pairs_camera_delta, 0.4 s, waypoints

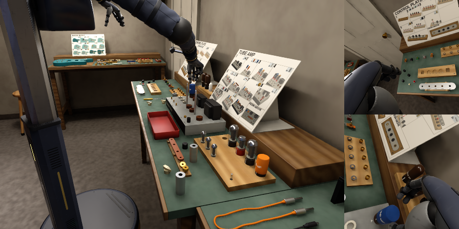R 117 -199 1240, 0 92 38, 48 -34 81, 44, tips 15 17 124, 24 77 125, 6 76 125, -10 41 66, -21 39 60. L -354 -556 1334, 0 92 38, -72 27 -64, 96, tips 15 12 123, 21 -106 124, 4 -106 125, -13 -107 122, -28 -104 102. Base. Camera 450, 0 -92 -38

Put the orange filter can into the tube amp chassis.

R: position x=+34 y=+57 z=-128 rotation rx=+0.0 ry=+16.5 rz=+7.2 thumb thumb_x=+0 thumb_y=+0 thumb_z=+0 index index_x=+0 index_y=+0 index_z=+0 middle middle_x=+0 middle_y=+1 middle_z=+0 ring ring_x=+0 ring_y=+0 ring_z=+0 little little_x=+0 little_y=+0 little_z=+0 | L: position x=+0 y=+0 z=+0 | base forward=+0 left=+0 turn_left=+0.0
